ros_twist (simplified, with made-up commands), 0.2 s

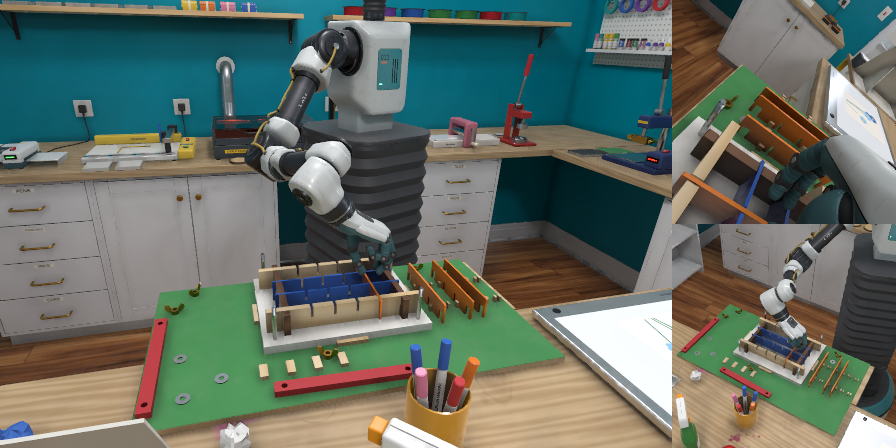R 449 -354 95, 5 5 -100, 38 92 7, 18, tips 15 31 124, 24 63 126, 6 63 125, -10 40 64, -22 39 59. Base. Camera 1050 -858 522, -76 52 -39, 56 83 2

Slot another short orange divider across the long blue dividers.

twist: {linear: {x: 0.060, y: 0.110, z: 0.116}, angular: {x: -0.06, y: 0.03, z: 0.04}}
gripper: {position: 0.018}
thumb: {thumb_x: 0.000, thumb_y: 0.000, thumb_z: 0.000}
index: {index_x: 0.000, index_y: 0.000, index_z: 0.000}
middle: {middle_x: 0.000, middle_y: 0.000, middle_z: 0.000}
ring: {ring_x: 0.000, ring_y: 0.000, ring_z: 0.006}
little: {little_x: 0.000, little_y: 0.000, little_z: 0.000}
cmd_vel: {linear: {x: 0.000, y: 0.000}, angular: {z: 0.00}}
